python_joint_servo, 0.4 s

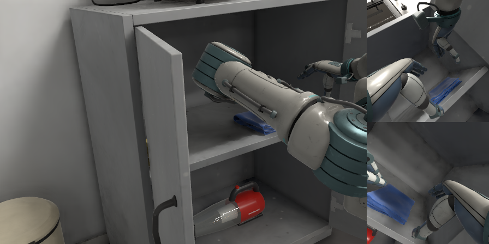R joints 163 -4 -25 139 -40 57 8, 516 -329 130, 55 -6 -84, 83 -11 55, 93, tips 15 -10 122, 21 103 119, 4 105 123, -13 105 119, -29 101 99. L joints 107 3 61 119 -31 100 -88, 457 -194 96, 68 -37 -63, -56 30 -78, 93, tips 15 10 122, 21 -103 119, 4 -105 123, -13 -105 119, -29 -101 99. Torso joints 377. Camera -177 673 492, 76 -54 -36, -60 -80 -7
right.servo_j([2.845, -0.071, -0.438, 2.434, -0.703, 0.994, 0.131])
right.gripper.move(0.093)
right.move_thumb(0.015, -0.010, 0.122)
right.move_index(0.021, 0.103, 0.119)
right.move_middle(0.004, 0.105, 0.123)
right.move_ring(-0.013, 0.105, 0.119)
right.move_little(-0.029, 0.101, 0.099)
left.servo_j([1.860, 0.048, 1.057, 2.078, -0.540, 1.743, -1.534])
left.gripper.move(0.093)
left.move_thumb(0.015, 0.010, 0.122)
left.move_index(0.021, -0.103, 0.119)
left.move_middle(0.004, -0.105, 0.123)
left.move_ring(-0.013, -0.105, 0.119)
left.move_little(-0.029, -0.101, 0.099)
torso.move(0.377)

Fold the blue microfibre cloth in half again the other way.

right.servo_j([2.842, -0.088, -0.444, 2.439, -0.709, 1.012, 0.137])
right.move_thumb(0.015, -0.010, 0.123)
right.move_little(-0.029, 0.101, 0.098)
left.servo_j([1.869, 0.041, 1.071, 2.088, -0.521, 1.768, -1.559])
left.move_index(0.021, -0.104, 0.119)
left.move_little(-0.029, -0.101, 0.098)
